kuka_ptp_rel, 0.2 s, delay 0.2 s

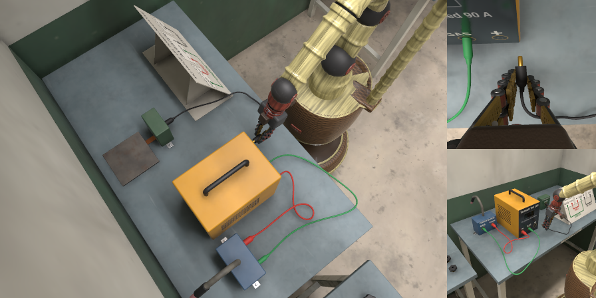R joints 4 -23 33 118 -4 38 10, 439 -40 895, 24 -6 -97, -20 -98 1, 19. Torso joints 38. Base. Camera 883 223 2136, -23 -25 -94, -66 75 -4

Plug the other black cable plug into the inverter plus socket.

PTP_REL {A1 -0.74, A2 1.62, A3 0.09, A4 -1.54, A5 -0.08, A6 -0.03, A7 0.81}
GRIP(0.2)
